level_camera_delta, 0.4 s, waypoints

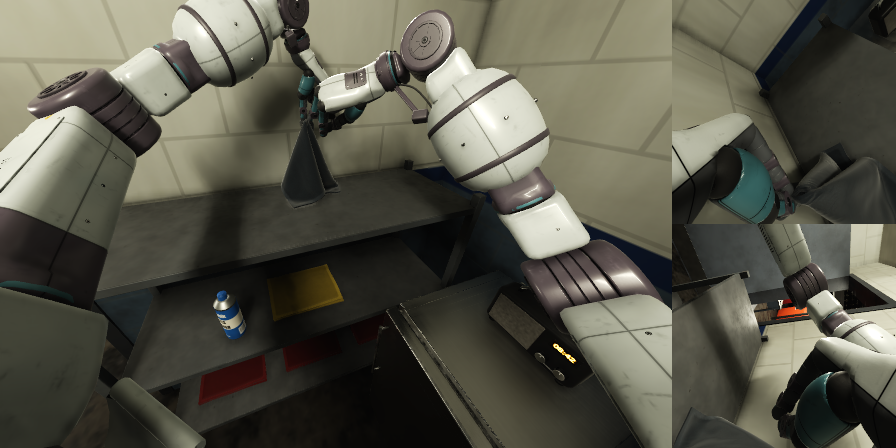R -22 101 581, -32 65 68, -95 -18 -28, 0, tips 16 53 150, 29 64 155, 8 54 86. L -88 98 775, -36 91 21, -87 -25 -42, 0, tips 20 -47 154, 25 -65 155, 9 -56 78. Head 25 33. Camera 1562, 0 55 84, 100 0 0

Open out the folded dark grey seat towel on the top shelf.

R500500499t503500500i500499499m500500500 L500500499500500500500t505468487i506530486m500500500
